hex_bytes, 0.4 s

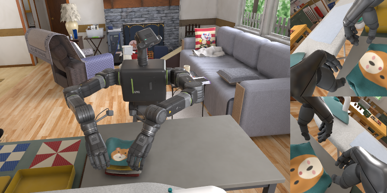R -194 643 736, 12 99 5, 40 0 -92, 24, tips 15 27 124, 21 66 125, 4 67 126, -13 67 121, -27 69 109. L -66 644 727, -12 99 8, 54 0 84, 24, tips 15 -28 125, 21 -66 125, 4 -66 125, -13 -67 122, -27 -69 110. Base. Camera 1547, -2 42 91, 100 4 0

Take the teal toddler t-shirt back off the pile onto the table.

7D17745FA73B78F7E1BEA8008008008008008008008008008008008008008008007D189B6018C779C81FC01800800800800800800800800800800800800800800800800800800
